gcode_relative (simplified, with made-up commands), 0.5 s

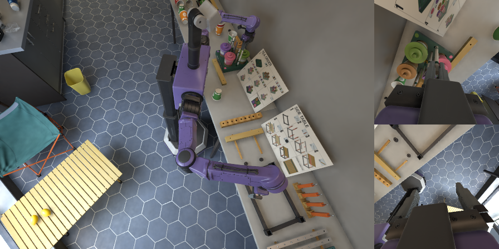R 412 -572 432, 0 0 -100, 0 -100 0, 94. L 390 493 263, 0 -1 -100, -70 -71 0, 11. Base. Camera 131 -691 1264, -7 40 -91, 99 17 0

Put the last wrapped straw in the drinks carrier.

T2 G91 G1 X-1.3 Y4.0 Z-5.3 A0.2 B-0.1 C-0.4 S7.4
